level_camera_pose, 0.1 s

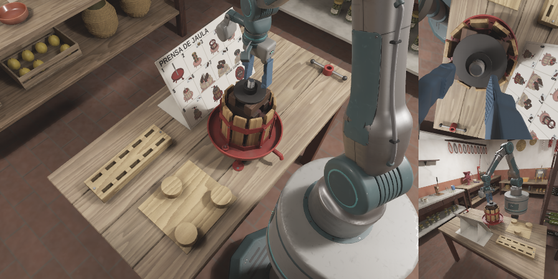R 122 720 722, 0 100 0, -75 0 66, 54. Base. Camera 1029, 0 83 55, 100 1 0
R531680431500600500425500566054 B500500500

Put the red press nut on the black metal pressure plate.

R537678437500600500424500565054
